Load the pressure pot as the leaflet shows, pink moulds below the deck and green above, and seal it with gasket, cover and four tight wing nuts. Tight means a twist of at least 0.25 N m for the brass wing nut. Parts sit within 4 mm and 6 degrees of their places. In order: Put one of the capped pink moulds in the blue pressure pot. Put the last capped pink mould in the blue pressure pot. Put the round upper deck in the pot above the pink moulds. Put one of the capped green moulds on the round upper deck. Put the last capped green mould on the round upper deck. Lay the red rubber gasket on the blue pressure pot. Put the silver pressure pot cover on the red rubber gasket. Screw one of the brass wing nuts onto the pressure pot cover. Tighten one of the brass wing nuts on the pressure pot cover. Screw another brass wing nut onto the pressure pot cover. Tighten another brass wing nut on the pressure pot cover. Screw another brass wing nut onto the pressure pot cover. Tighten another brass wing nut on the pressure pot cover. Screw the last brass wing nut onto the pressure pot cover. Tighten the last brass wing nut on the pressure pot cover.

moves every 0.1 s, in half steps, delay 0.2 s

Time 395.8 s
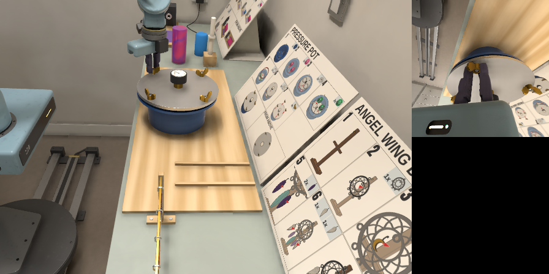C537 R473607469500600500573500568014e413507441

R502500496500538500500
R502500496500538500500
R502500496500536500500
R502500496500538500500
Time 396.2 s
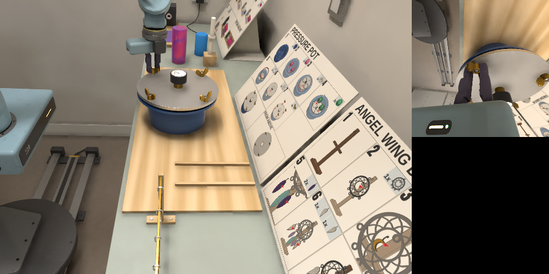C537 R473608468500600500589500545014e412507443

R502498496500538500500
R502500496500538500500
R502500496500536500500
R502500496500538500500
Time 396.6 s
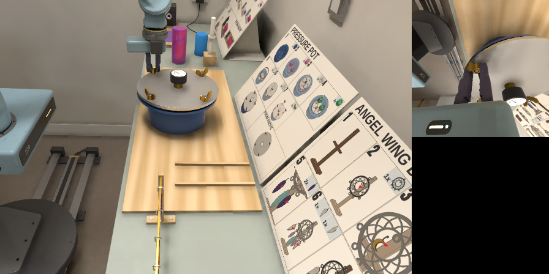C537 R473608468500600500598500518014e412507445

R500500496500538500500
R500498496500538500500
R500498496500538500500
R500500496500536500500
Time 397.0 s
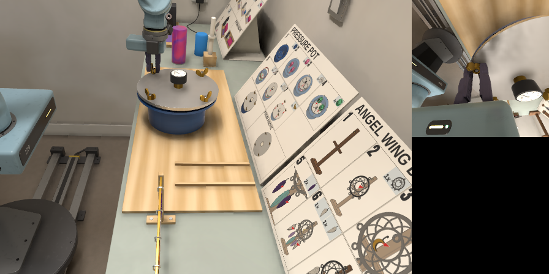C537 R473608467500600500599500490014e411507447

R498500496500536500500
R498500496500538500500e498498504
R498500496500538500500
R498500496500538500500
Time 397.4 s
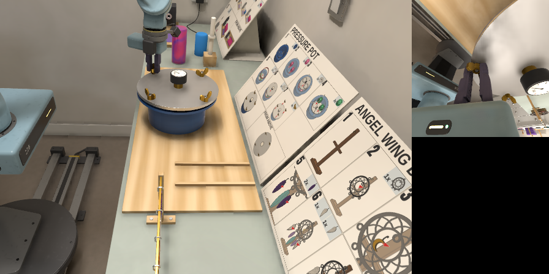C537 R473608467500600500594500466014e410507449

R498498496500538500500
R498498496500538500500
R496500498500538500500
R496498498500538500500
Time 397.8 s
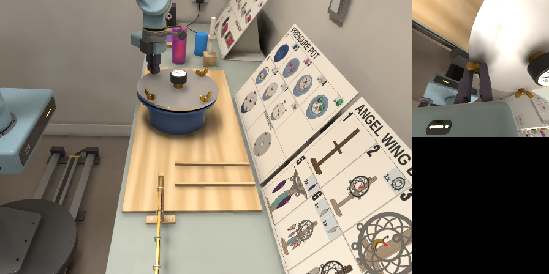C537 R473608466500600500578500438014e409507451

R496498498500538500500
R496498498500536502500
R496500498500538502500
R496500498500538500500
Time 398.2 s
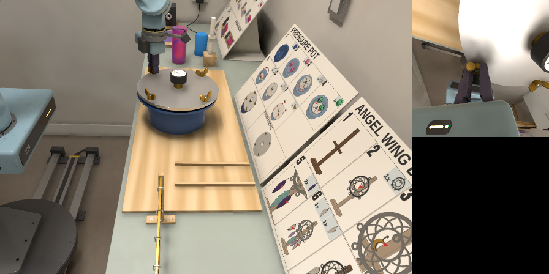C537 R473608466501600500557500418014e408507453

R496500498500536500500
R496500498500536500500
R496500498500536500500
R496500498500530500500
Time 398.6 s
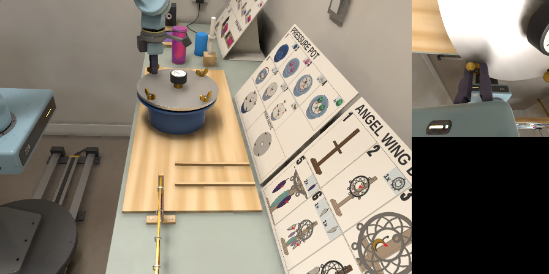C537 R472608466500600500536500407014e408508455

R498500500500522500500e494504515
R498500500500512500500
hold
hold
